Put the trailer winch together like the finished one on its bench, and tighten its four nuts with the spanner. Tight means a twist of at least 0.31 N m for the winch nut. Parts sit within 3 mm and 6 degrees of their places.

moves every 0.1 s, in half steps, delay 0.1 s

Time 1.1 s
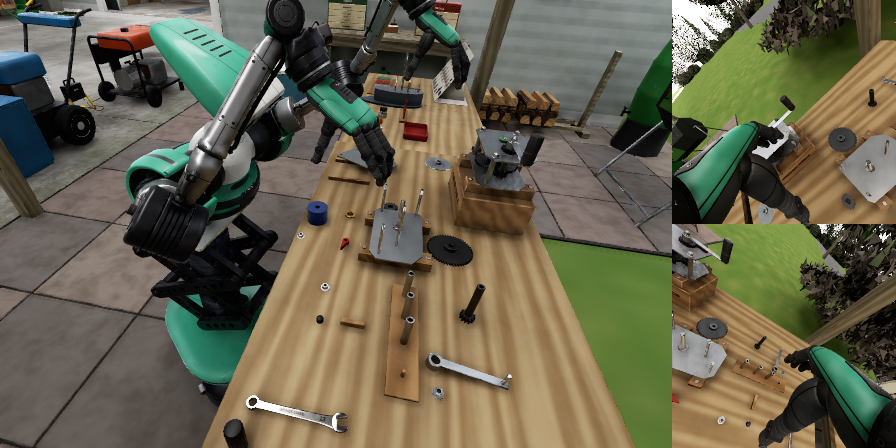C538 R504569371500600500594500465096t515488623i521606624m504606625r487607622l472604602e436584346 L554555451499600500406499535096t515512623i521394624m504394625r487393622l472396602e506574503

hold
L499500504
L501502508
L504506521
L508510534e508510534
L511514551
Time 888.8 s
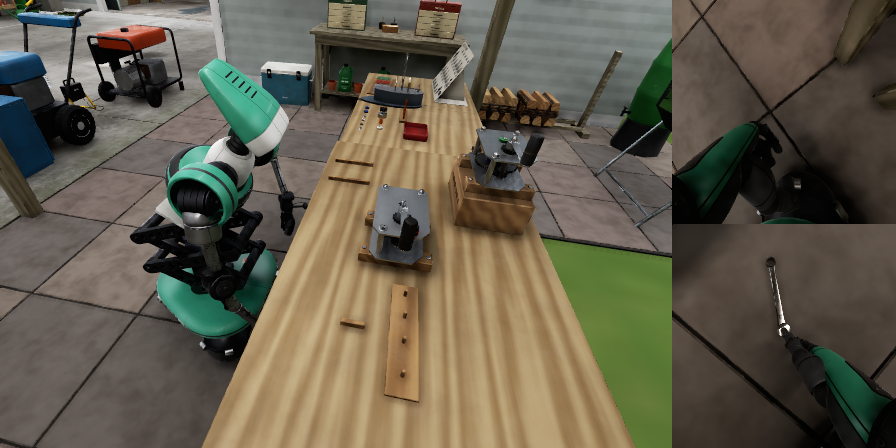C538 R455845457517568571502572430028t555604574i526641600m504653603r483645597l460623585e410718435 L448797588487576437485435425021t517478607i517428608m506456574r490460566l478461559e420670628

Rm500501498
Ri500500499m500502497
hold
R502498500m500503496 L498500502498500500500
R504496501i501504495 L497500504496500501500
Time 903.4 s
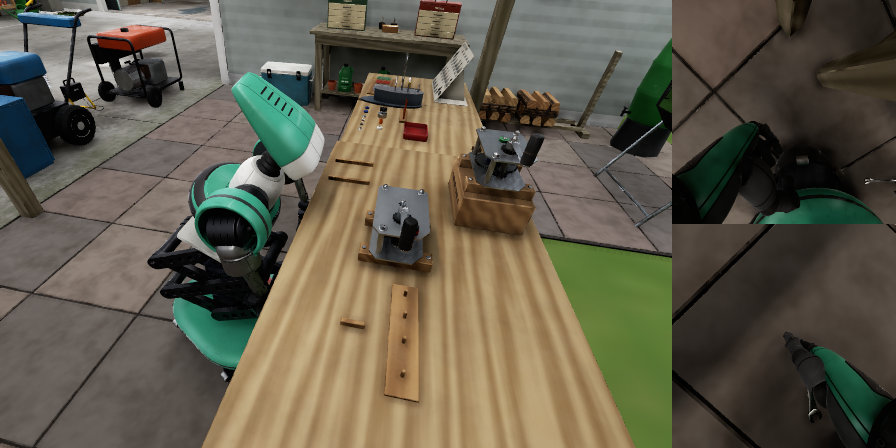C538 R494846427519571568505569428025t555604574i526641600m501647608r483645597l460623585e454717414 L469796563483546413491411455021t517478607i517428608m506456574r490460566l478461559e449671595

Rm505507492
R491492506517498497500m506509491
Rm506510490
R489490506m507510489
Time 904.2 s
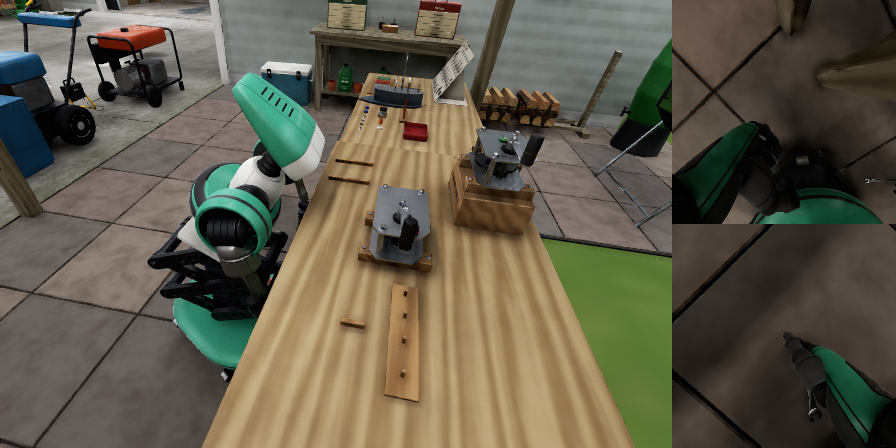C538 R494846428519570569504570429027t555604574i526641600m504651605r483645597l460623585e450718411 L469796563483546413491411454021t517478607i517428608m506456574r490460566l478461559e450671595

R496484501m504507490
R498486502m502505492
R498490502m501503494
R500492502
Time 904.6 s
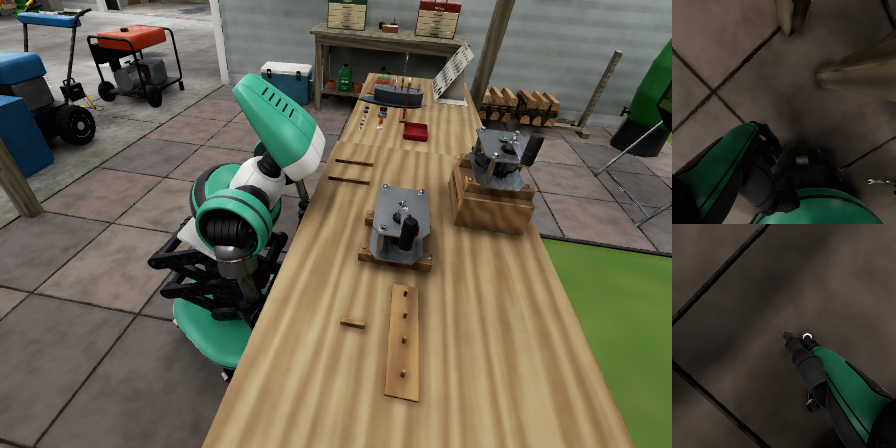C538 R493844427519567572506573432032t555604574i526641600m510661591r483645597l460623585e446718406 L470796563483546413491411454021t517478607i517428608m506456574r490460566l478461559e450671595

R498494502m500499500
R498494502m499496505
R500494502m499495506
R500496500m498494507
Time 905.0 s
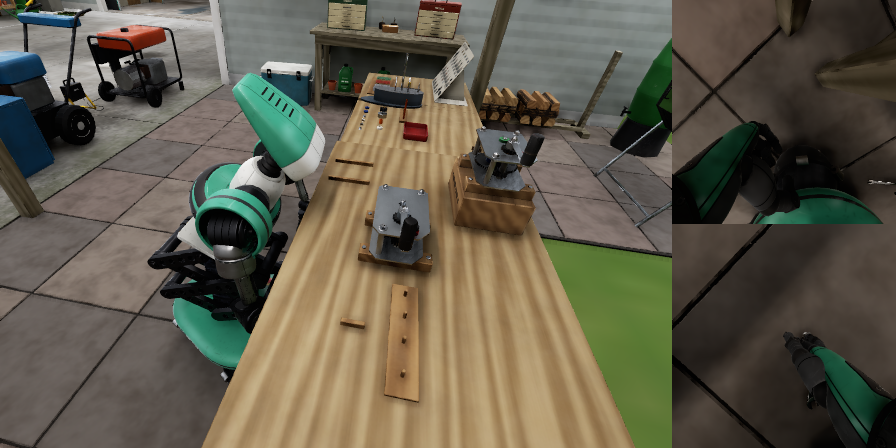C538 R493843428519566573506573432031t555604574i526641600m510659593r483645597l460623585e443718404 L470796563483546413491411454021t517478607i517428608m506456574r490460566l478461559e450671595

R500496500m497497505
R500496500m497498504
Ri500500499m496499503
Rm496498503
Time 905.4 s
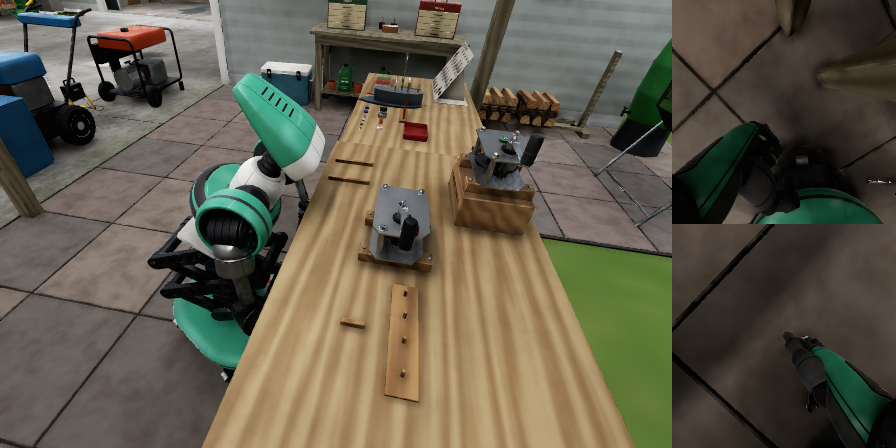C538 R493842428519566573506573432029t555604574i526641600m506655599r483645597l460623585e442718404 L470796563483546413491411454021t517478607i517428608m506456574r490460566l478461559e449671595

Ri500500499m497498503
Ri501504495
hold
Rm500499501
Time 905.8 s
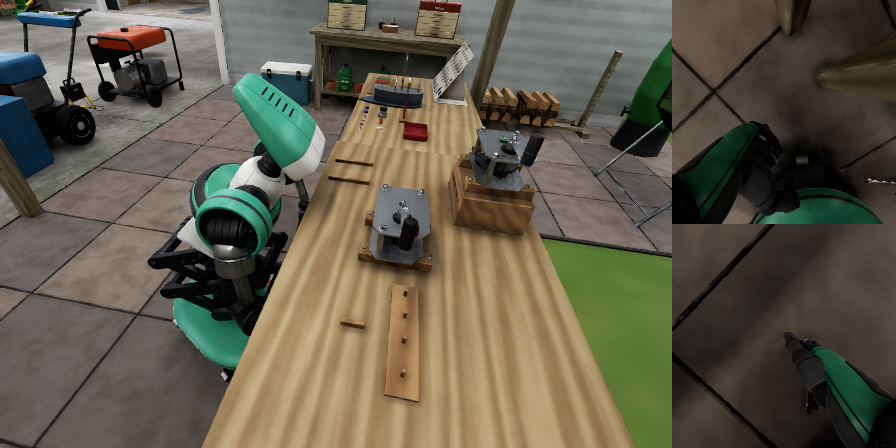C538 R493842428519566573506573432027t555604574i526639603m503654601r483645597l460623585e442718404 L470796563483546413491411454021t517478607i517428608m506456574r490460566l478461559e449671595

hold
R500498500m501499501
R500494500
R500492500
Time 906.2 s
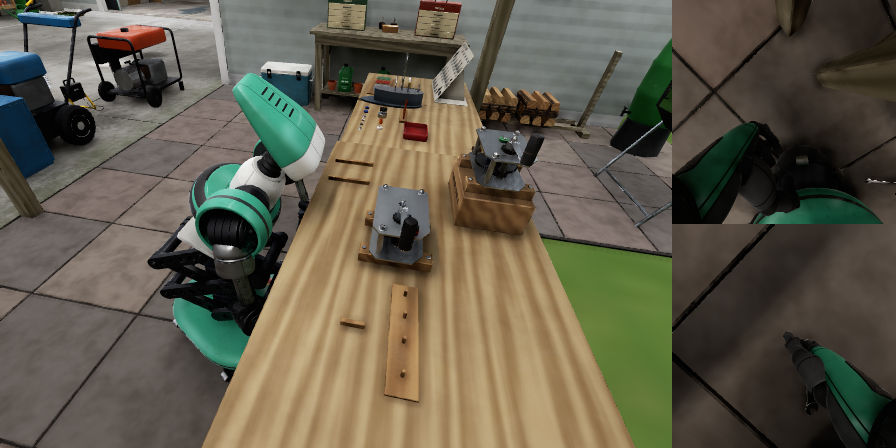C538 R493842428519566573506573432028t555604574i526640601m503653602r483645597l460623585e442718403 L469796563483546413491411454021t517478607i517428608m506456574r490460566l478461559e449671595

R500490500
R500490500m501500501
R498490500
R498490500
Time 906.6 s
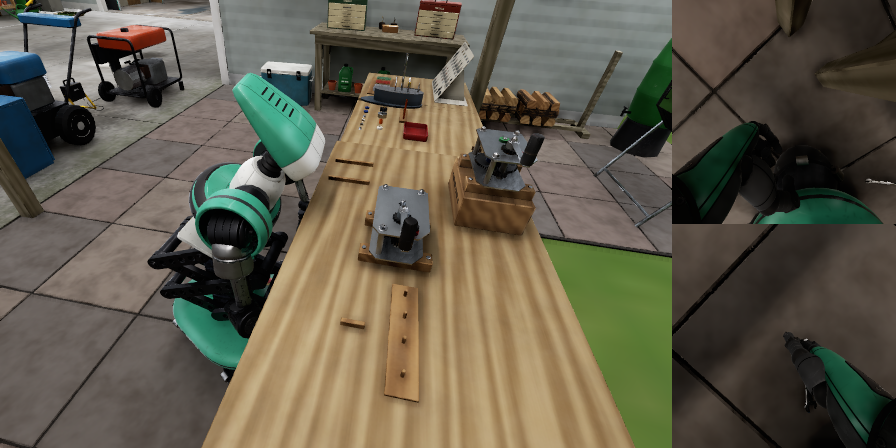C538 R493840428519566573506573432028t555604574i527640601m504653602r483645597l460623585e439718401 L469796563483546413491411454021t517478607i517428608m506456574r490460566l478461559e449671595

R498492500m501500500
R500492500m501501499
R500494500
R500496500m500501499
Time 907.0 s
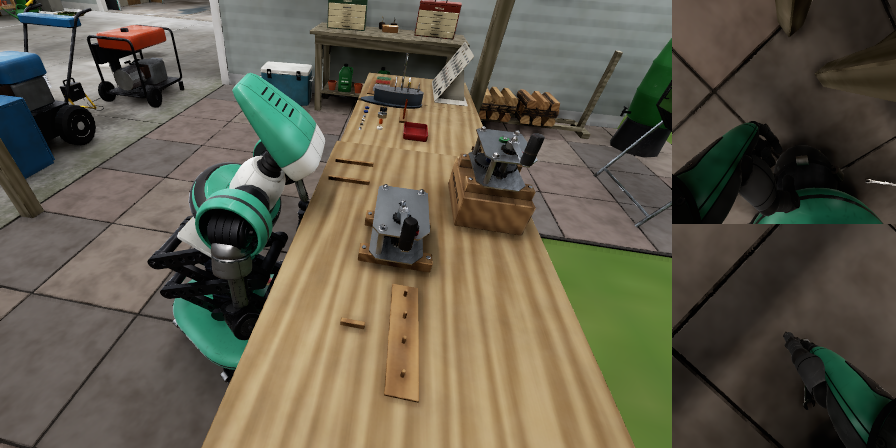C538 R493838428519566573506573432028t555604574i527640601m505654602r483645597l460623585e437717400 L469796563483546413491411454021t517478607i517428608m506456574r490460566l478461559e449671595

hold
hold
R500498500
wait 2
Rm500499499 B497500500
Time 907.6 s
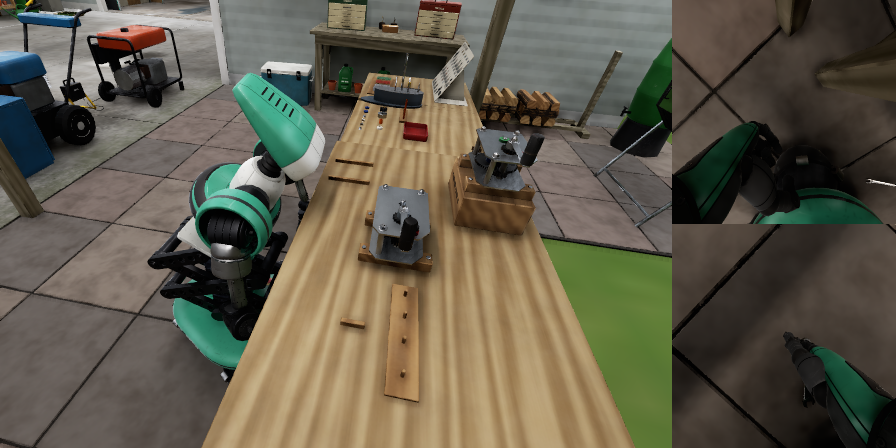C538 R493838428519566573506573432028t555604574i527641601m505654602r483645597l460623585e437717399 L469796563483546413491411454021t517478607i517428608m506456574r490460566l478461559e449671595

Rm500499499 B488500500
Rm500499499 B475500500
Rm500501497 B463500500
Rm499502495 B452500501
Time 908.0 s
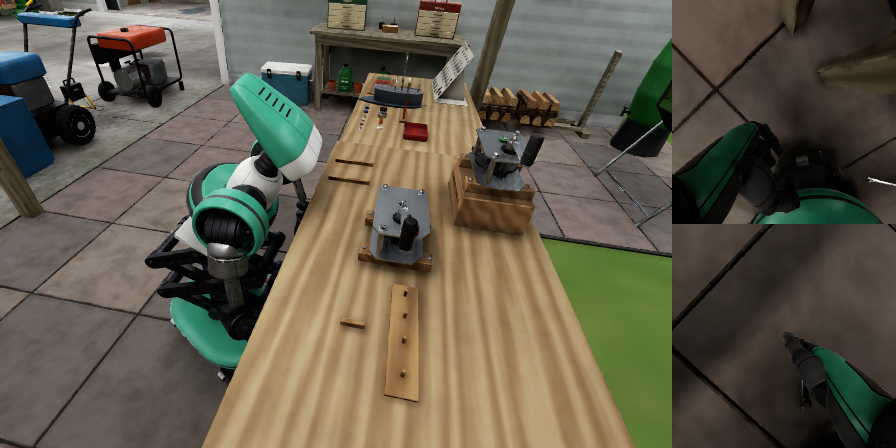C538 R488838429519566573506573432027t555604574i527641601m505651605r483645597l460623585e432717400 L465796564483546413492411454021t517478607i517428608m506456574r490460566l478461559e445671596

Rm499504493 B443500501
Rm499503493 B437500500
Rm500501499 B433500500
B433500501
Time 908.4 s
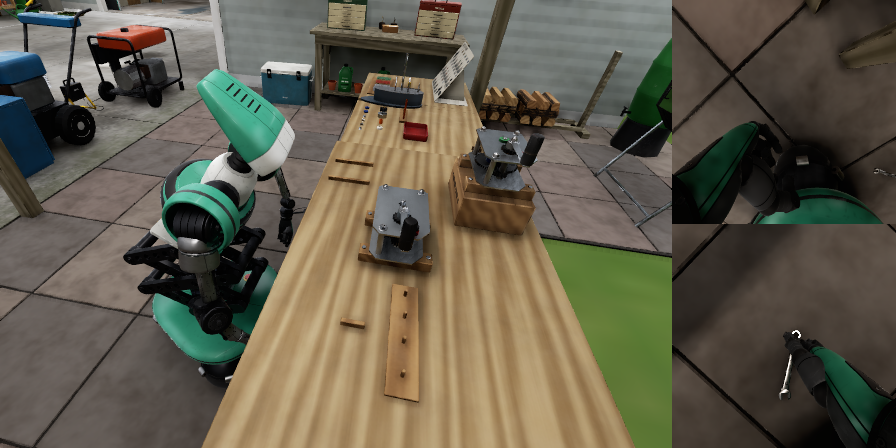C538 R463838434519566573506573432029t555604574i527641601m504655598r483645597l460623585e403717406 L440796569483546413491411454021t517478607i517428608m506456574r490460566l478461559e416671602

B436500501
Rm501499502 B441500500
B449500500
B460500500
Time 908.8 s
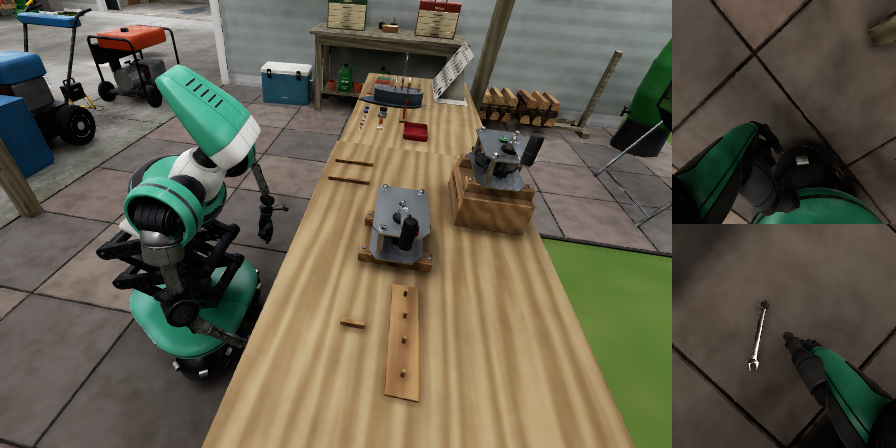C538 R441838438519566573506573432028t555604574i527641601m504654601r483645597l460623585e385717410 L417796573483546413491411454021t517478607i517428608m506456574r490460566l478461559e397671606

B472500501
B485500500
hold
hold
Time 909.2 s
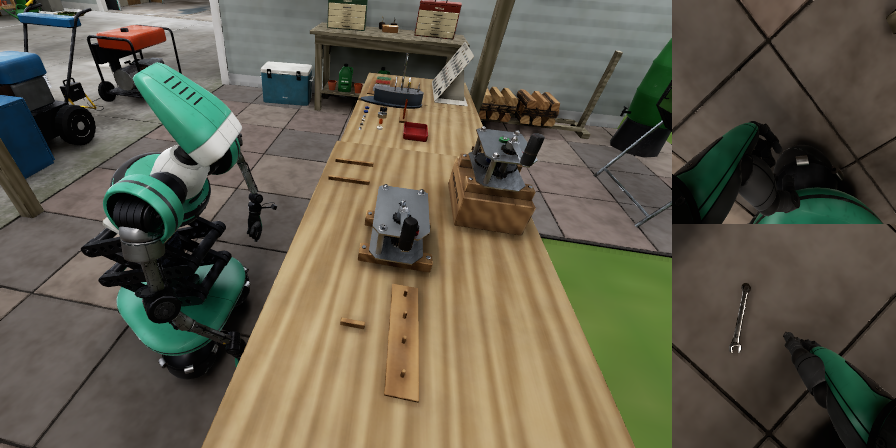C538 R429838441519566573506573432028t555604574i527641601m505654601r483645597l460623585e372717412 L404796576483546413491411454021t517478607i517428608m506456574r490460566l478461559e384671608

hold
hold
hold
hold
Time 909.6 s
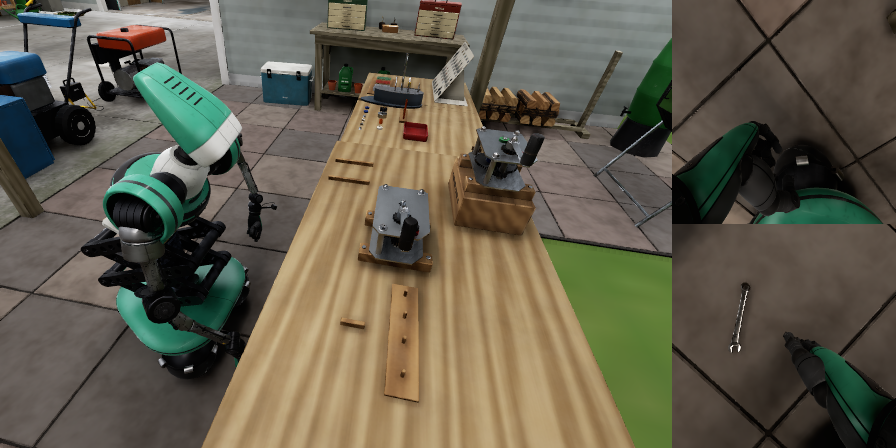C538 R429838441519566573506573432028t555604574i527641600m505654601r483645597l460623585e372717412 L405796576483546413491411454021t517478607i517428608m506456574r490460566l478461559e384671608

R496500497
R491500494500500502500
R482502487499502504500
R477504482501504504500
R471506478501504506500
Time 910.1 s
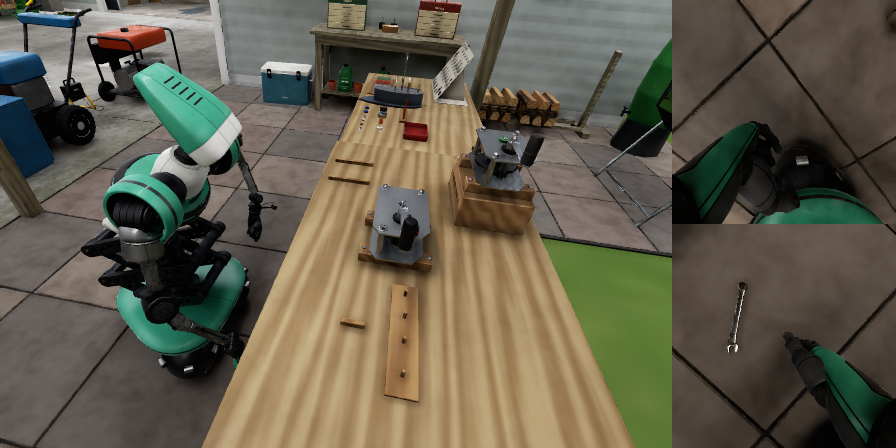C538 R427838440518566572505573432028t555604574i527641600m505654601r483645597l460623585e371717411 L405796576483546413491411454021t517478607i517428608m506456574r490460566l478461559e385671608

R471506480
R478504488499502504500
R487502492
R495500495500500502500
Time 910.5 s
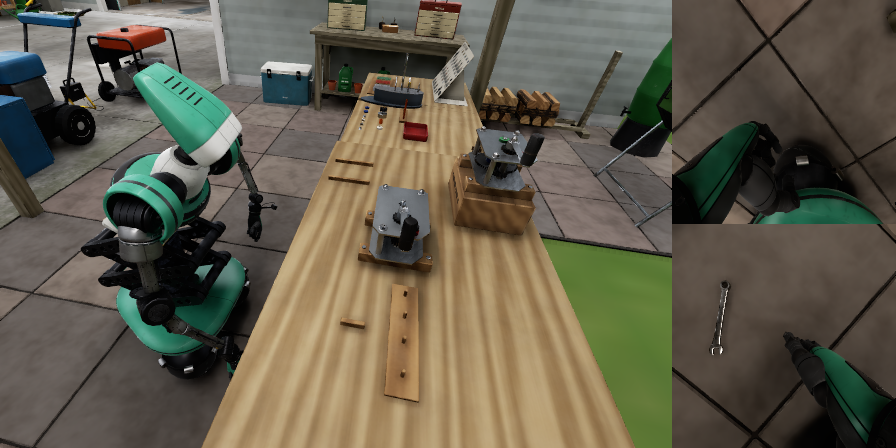C538 R421839436518567572501573432028t555604574i527641600m505654601r483645597l460623585e369717410 L405796576483546413491411454021t517478607i517428608m506456574r490460566l478461559e385671608

hold
hold
hold
B501500500
B506501500
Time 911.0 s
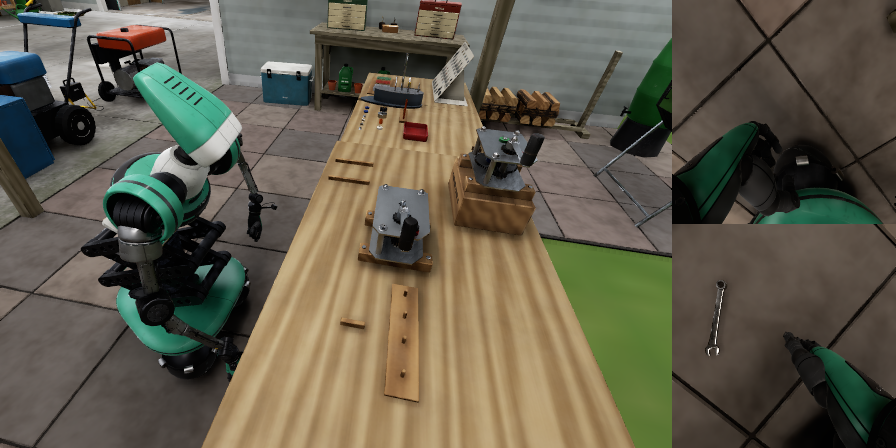C538 R421839435517567572500573432028t555604574i527641600m505654601r483645597l460623585e369717409 L405796576483546413491411454021t517478607i517428608m506456574r490460566l478461559e385671608

B513501500
B520502500
B526503500
B532504500
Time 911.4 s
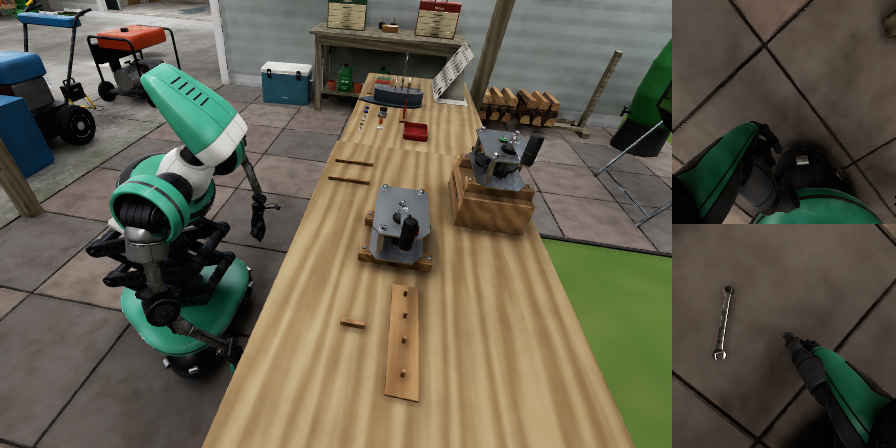C538 R427839435517567572500573432028t555604574i527641600m505654601r483645597l460623585e374717409 L411796575483547413491411454021t517478607i517428608m506456574r490460566l478461559e389671608

R500500500 B537504500
B541504501
B543504501
B544504500
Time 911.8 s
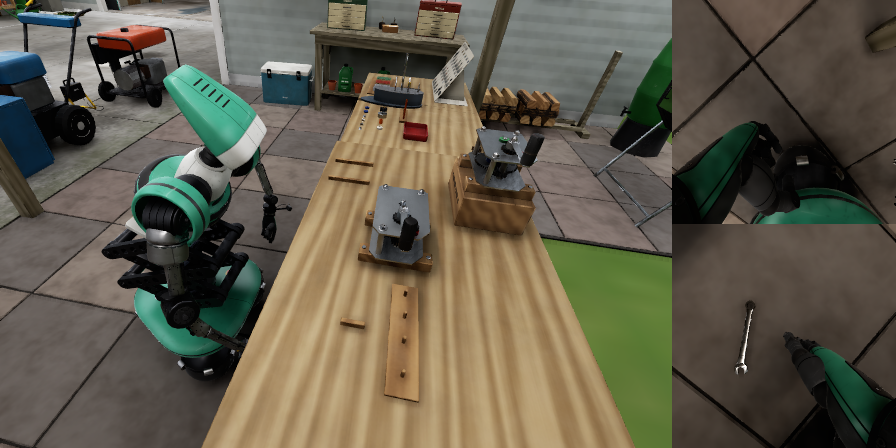C538 R445839433517567572501573432028t555604574i527641600m505654601r483645597l460623585e393717407 L428796574483546413491411454021t517478607i517428608m506456574r490460566l478461559e408671606

B545504500
B544505500
B542505500
B538504500
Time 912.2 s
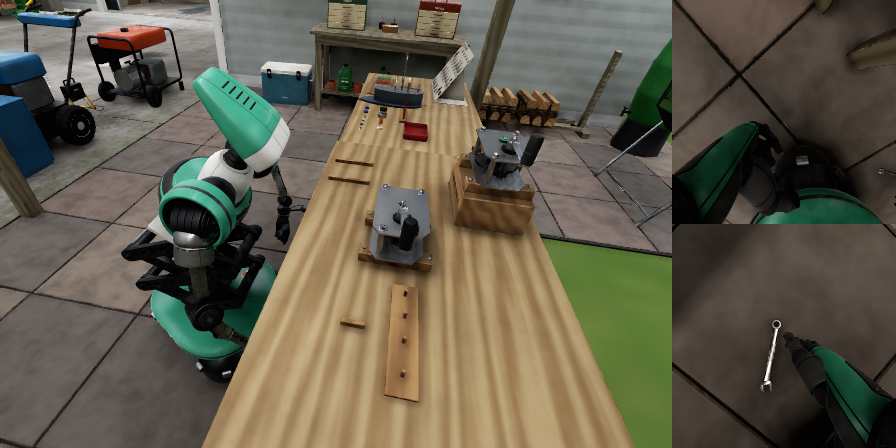C538 R463840432517567572500573432028t555604574i527641600m505654601r483645597l460623585e411717406 L446796572483546413492411454021t517478607i517428608m506456574r490460566l478461559e426671605

B534503501
B529503500
B523502500
B516502500
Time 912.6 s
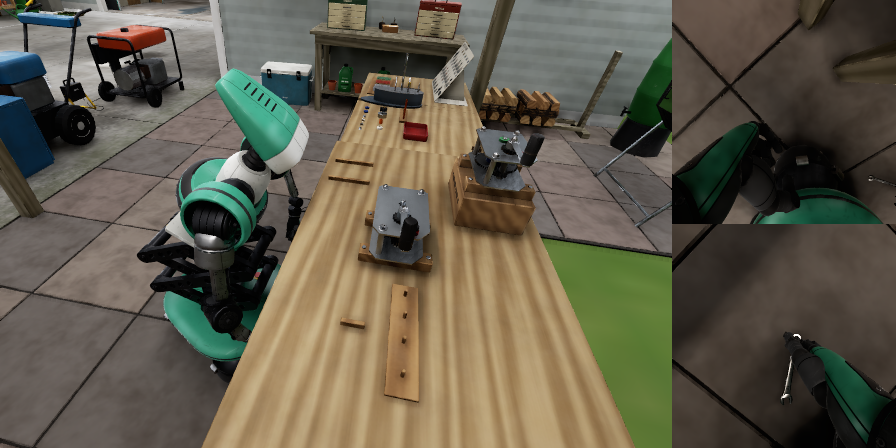C538 R474839431517567572500573432028t555604574i527641600m505654601r483645597l460623585e421717405 L458796571483546413492411454021t517478607i517428608m506456574r490460566l478461559e436671604

B509501500
hold
hold
hold
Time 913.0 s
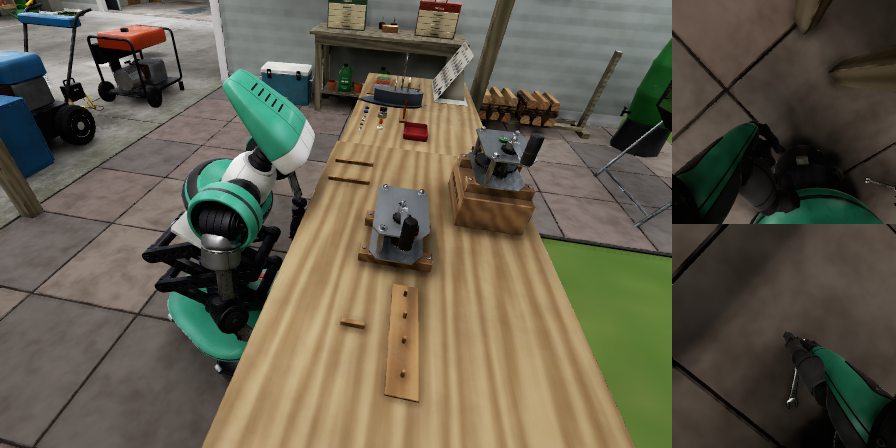C538 R477839430517567572500573432028t555604574i527641600m505654601r483645597l460623585e425717404 L461796571483546413492411454021t517478607i517428608m506456574r490460566l478461559e441671603

R500506498i500500499
R503512496
R503512496i500500499
R502510498i500504495
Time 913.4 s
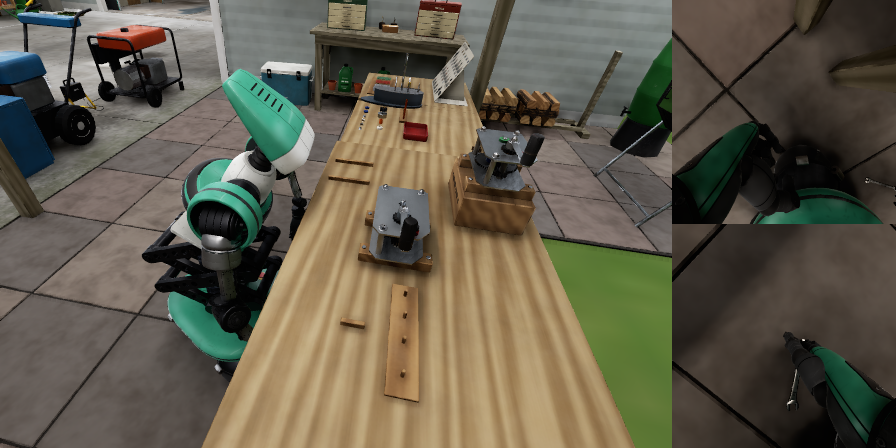C538 R478841430517567572501573432027t555604574i526639602m505654601r483645597l460623585e427717405 L461796571483546413491411454021t517478607i517428608m506456574r490460566l478461559e441671603

R500508500
R500506500
hold
hold
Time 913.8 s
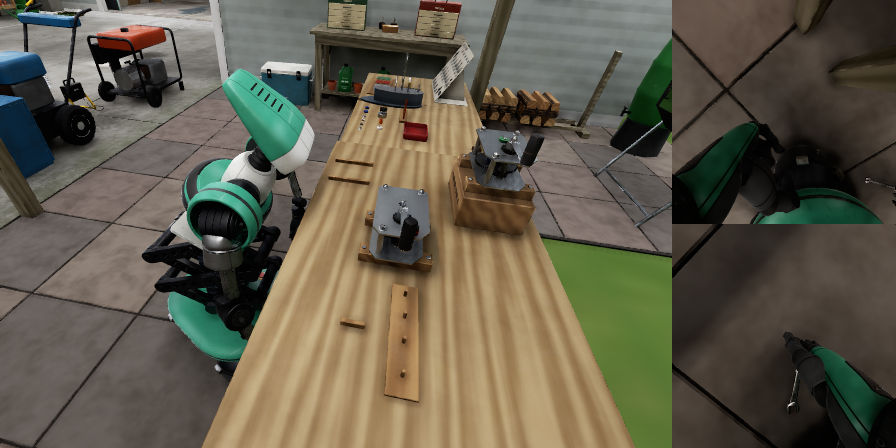C538 R478843430517567572500573432028t555604574i526640601m505654601r483645597l460623585e430717407 L461796571483546413491411454021t517478607i517428608m506456574r490460566l478461559e441671603

hold
R500500500
hold
R500502500
hold
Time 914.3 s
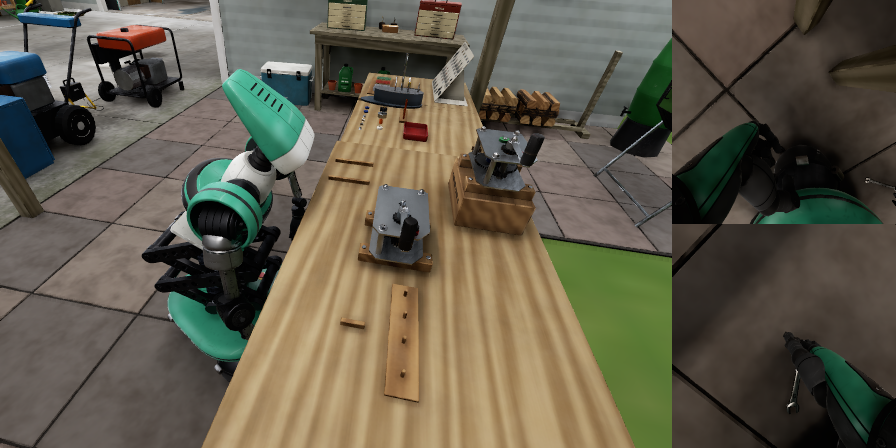C538 R478843430517567572500573432028t555604574i526640601m505654601r483645597l460623585e430717408 L461796571483546413491411454021t517478607i517428608m506456574r490460566l478461559e441671603

R500502500
hold
R500500500
Rm499500500
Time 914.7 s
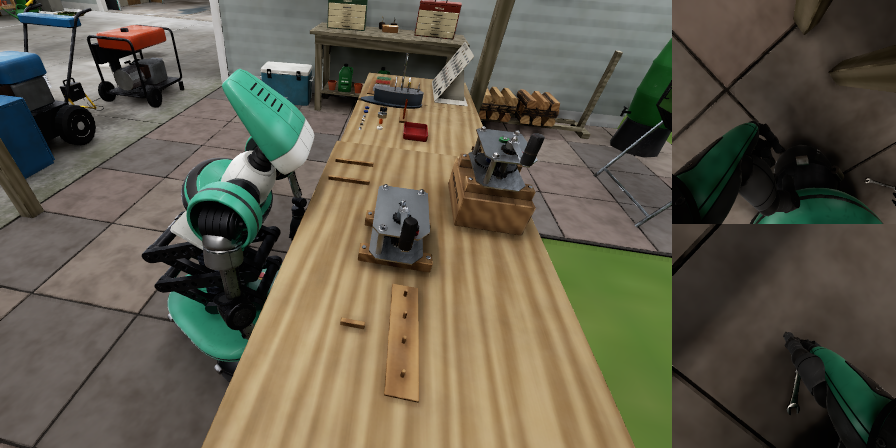C538 R478843430517567572500573432028t555604574i526640601m505653602r483645597l460623585e430718408 L461796571483546413491411454021t517478607i517428608m506456574r490460566l478461559e441671603

hold
hold
hold
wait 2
R500496500
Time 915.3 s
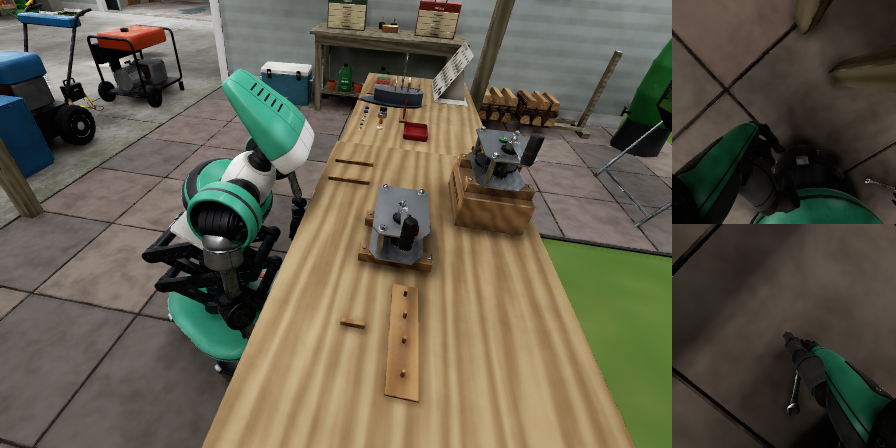C538 R478843430517568572500573431028t555604574i526640601m504653602r483645597l460623585e431718408 L461796571483546413491411454021t517478607i517428608m506456574r490460566l478461559e441671603

R498494502
R497494504
R499498508m501500500
hold
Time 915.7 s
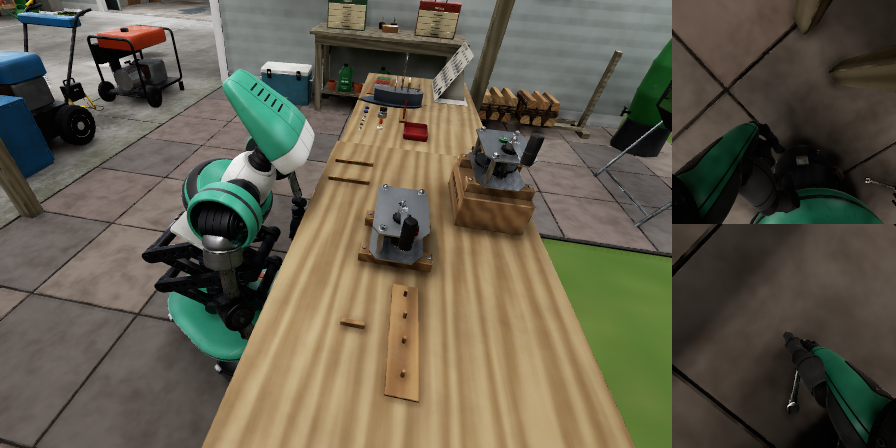C538 R477843430517567572500573432028t555604574i526641601m504653602r483645597l460623585e429717407 L461796571483546413491411454021t517478607i517428608m506456574r490460566l478461559e441671603

hold
R500500500
hold
hold
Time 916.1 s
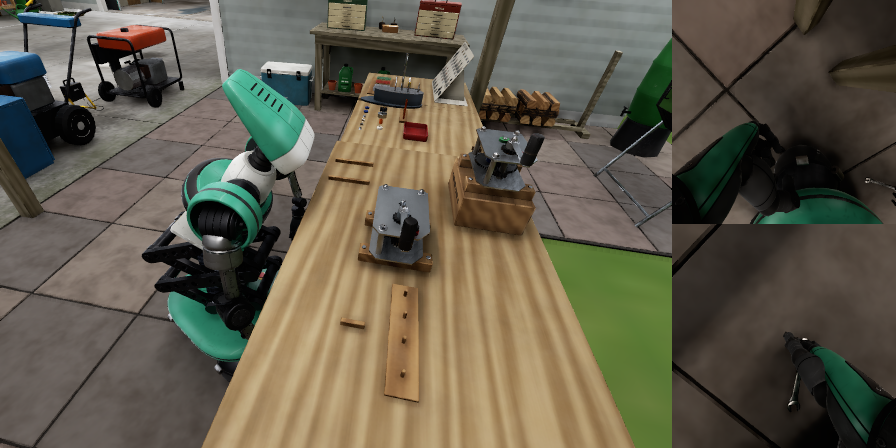C538 R478843431517567572500573432028t555604574i526641601m505653602r483645597l460623585e430718408 L461796571483546413491411454021t517478607i517428608m506456574r490460566l478461559e441671603

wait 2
R500500500
hold
R500502500
hold
R500502500
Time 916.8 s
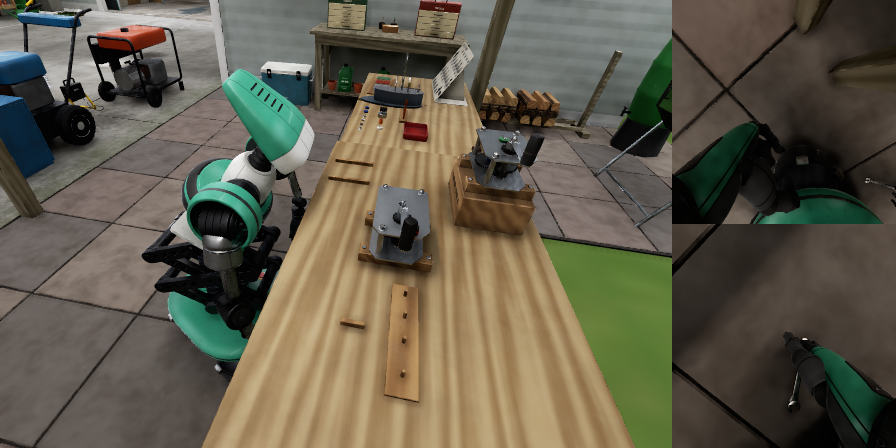C538 R478843431517567572500573432028t555604574i526641601m505653602r483645597l460623585e430718408 L461796571483546413491411454021t517478607i517428608m506456574r490460566l478461559e441671603

hold
R500502500
hold
R500502500
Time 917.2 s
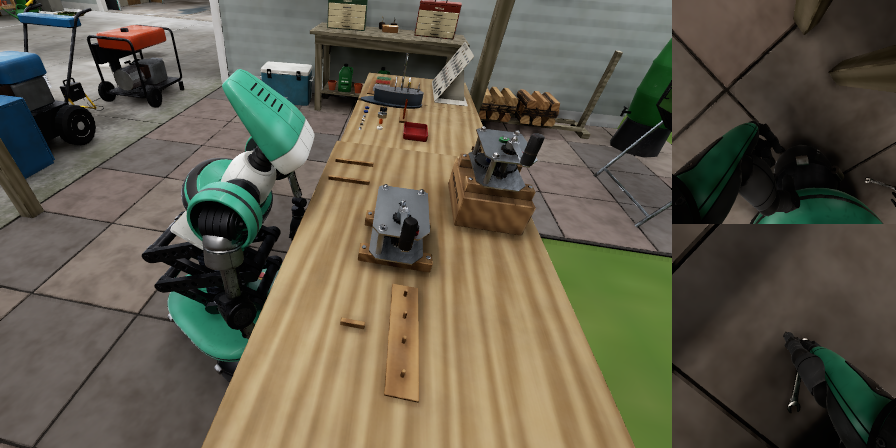C538 R478843431517567572500573432028t555604574i526641601m505653602r483645597l460623585e431718409 L461796571483546413491411454021t517478607i517428608m506456574r490460566l478461559e441671603

hold
R500502500
hold
hold
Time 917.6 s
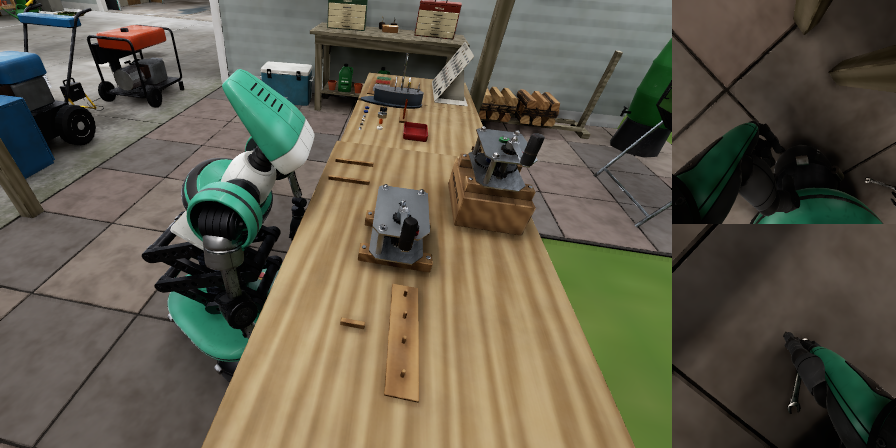C538 R478844431517567572501573432028t555604574i526641600m505653602r483645597l460623585e431718409 L461796571483546413491411454021t517478607i517428608m506456574r490460566l478461559e441671603

R500500500
R500502500
hold
R500502500
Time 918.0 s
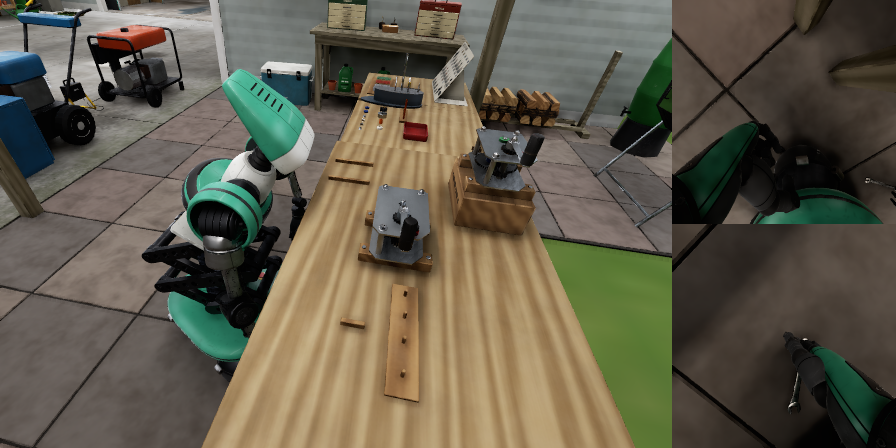C538 R478844431517567572500573432028t555604574i526641600m505653602r483645597l460623585e432718410 L461796571483546413491411454021t517478607i517428608m506456574r490460566l478461559e441671603

hold
R500502500
hold
Rm499500500
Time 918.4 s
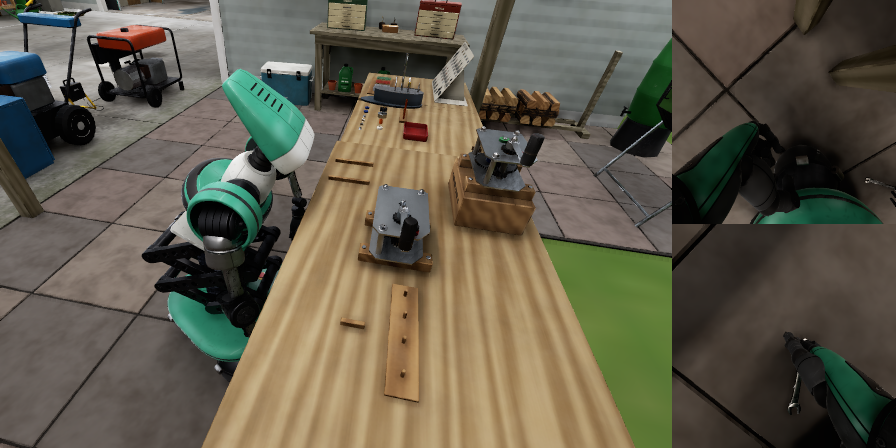C538 R478845431517567572500573432028t555604574i526641600m505653602r483645597l460623585e433718410 L461796571483546413491411454021t517478607i517428608m506456574r490460566l478461559e441671603

R498502500
hold
hold
hold
